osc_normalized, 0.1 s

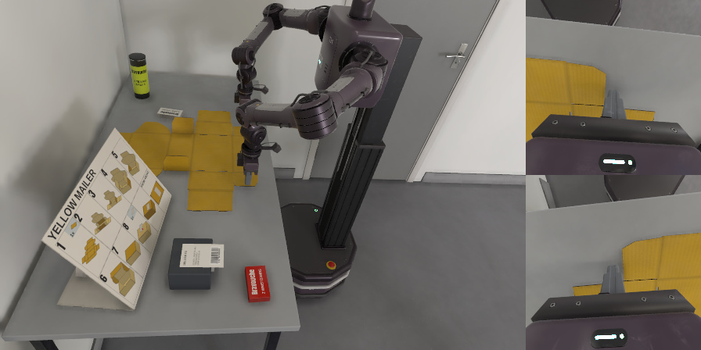R 388 -216 43, 0 -2 -100, 0 100 -2, 0. L 387 226 43, 1 2 -100, 0 100 2, 0. Base. Camera 498 1140 855, -13 -75 -64, -99 8 11

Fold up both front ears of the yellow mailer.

[-0.006, 0.001, -0.062, 0.000, 0.000, 0.000, 1.00, 0.001, 0.006, -0.063, 0.000, 0.000, 0.000, 0.99, 0.000, 0.000, 0.000]
